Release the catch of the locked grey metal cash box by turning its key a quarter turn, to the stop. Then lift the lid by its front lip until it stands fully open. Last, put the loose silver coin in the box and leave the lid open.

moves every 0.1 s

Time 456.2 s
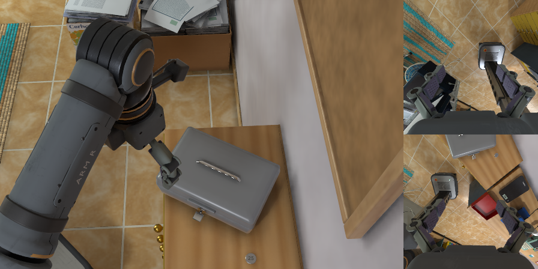C558 R480649334500600500575500434106e439625272 L338675475500600500575500434106e271593435

R498499499 L499499499
R498497499e500497500 L499497499
R498492499e500491500 L498492499e501492500
R499484499e500484500 L498484500e500485501
R499475499e498472500 L498475500e501477500
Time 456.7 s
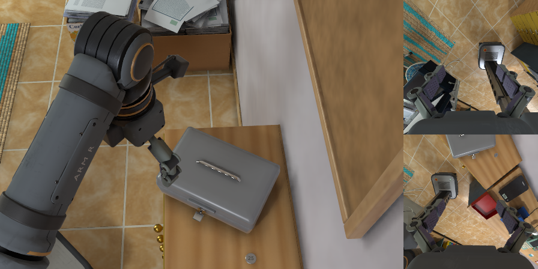C558 R480646334500600500575500434106e439623272 L338672475500600500575500434106e271591435

R498468499e494459500 L498468500e502470498
R498467499e493457500 L499467499e503469497
R498469499e495462500 L499470499e502471498
R499472499e499470500 L499473499e502473500
R499472500e500472500 L499473500e501473501
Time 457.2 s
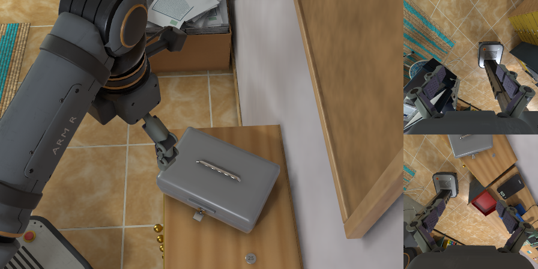C558 R479633334500600500575500434106e437608272 L338659475500600500575500434106e272579434

R499472500e501473500 L499472500e501472501
R499471500e500472500 L498471500e501472500
R498472499e500472500 L498472499e501472500
R498473499e500474500 L498473499e501473500
R498478499e505485500 L498478499e501475503
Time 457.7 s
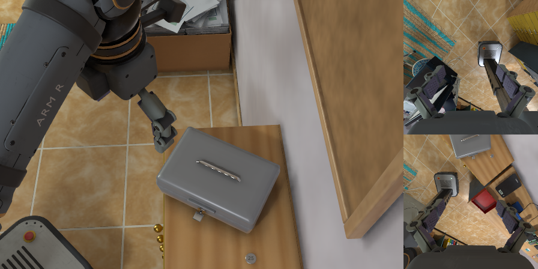C558 R480621334500600500575500434106e437596272 L338648475500600500575500434106e271568434

R499485499e507495501 L499485500
hold
hold
L499499499
hold
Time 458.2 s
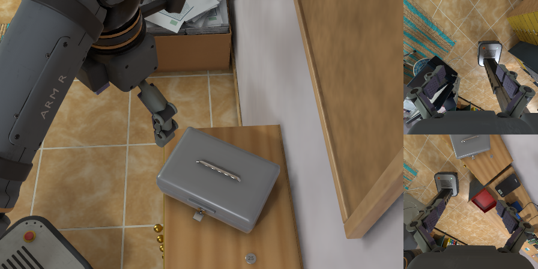C558 R480619334500600500575500434106e439596272 L338645475500600500575500434106e272563436

R497499498
R497499498500500500460
R504506500501500500460
R515516502502500500460
R527529505504500500460e515530508
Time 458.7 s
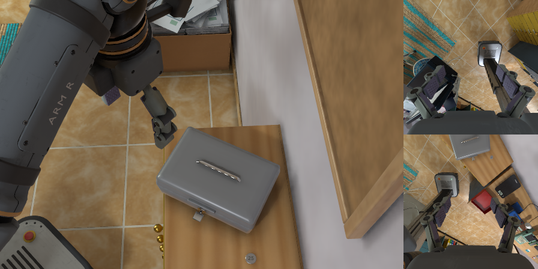C558 R482622335500600501575501434079e441598273 L338645475500600500575500434106e271563435

R536538507507500501460
R539545510509500501460e515536511
R540549512510499501463e509522508
R537552513511499501500e503504503 L498499499
R535552511512499500500
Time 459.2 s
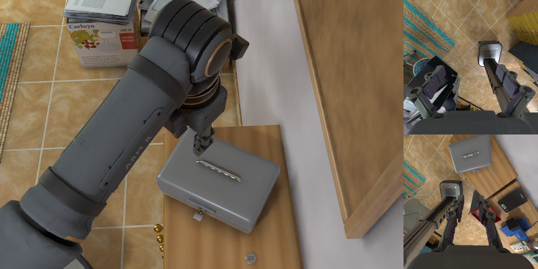C558 R499642340496599515575513435028e446610276 L338645475500600500575500434106e271563435

R532554509512500500500
R530556508513500500500
R528559507513500500500
R525561507513500500500
R521562505513500500500
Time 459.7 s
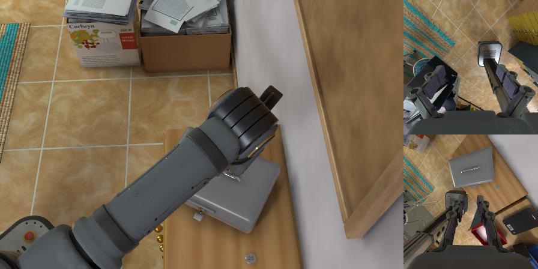C558 R511667343494594533575526439028e448624279 L338645475500600500575500434106e271563435

R517563504513500501500
R512563502514500501500
R508564501514500501500
R502565499514500500500
R498565497513500500500
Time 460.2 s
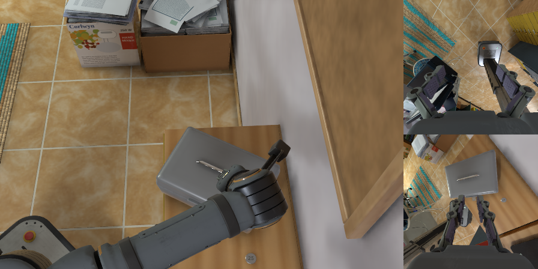C558 R516695344491586551575540446028e446641284 L338645475500600500575500434106e271563435

R492564495513499501500
R487562493513499501500
R481560492513500501500
R476558490513500501500
R473553489512500501500
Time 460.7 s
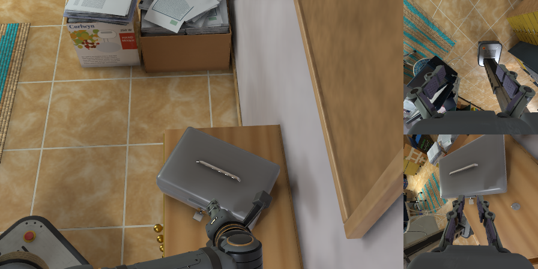C558 R510721341489574566574551456028e441653287 L338645475500600500575500434106e271563435

R472547489511500501500
R474538490509500501500
R476531492508500501500
R482520494
R489511497503500500500
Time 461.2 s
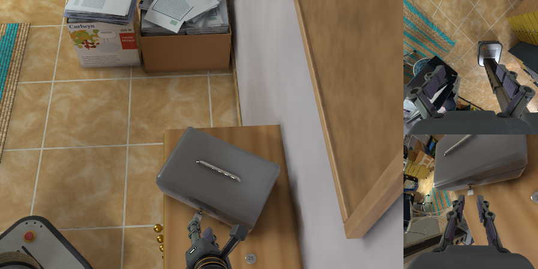C558 R500736337487565575573557463028e436660289 L338645475500600500575500434106e271563435

hold
hold
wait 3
R498497499
hold
hold
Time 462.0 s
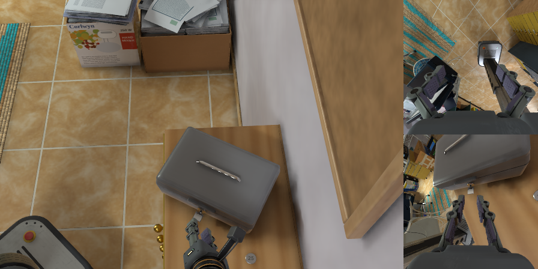C558 R500736337488564575573557463028e435661288 L338645475500600500575500434106e271563435

hold
R498499501
R498503505
R497507511
R497511516
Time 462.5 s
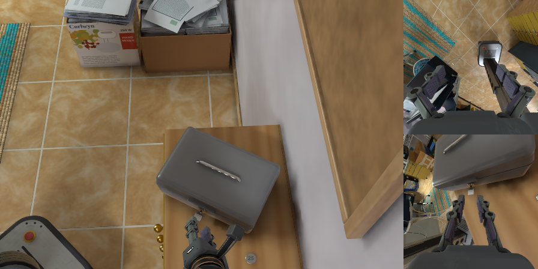C558 R499737339488564576573557463028e435662289 L338645475500600500575500434106e271563435

R496513518
R496513517
R497511514
R497508511
R497506508
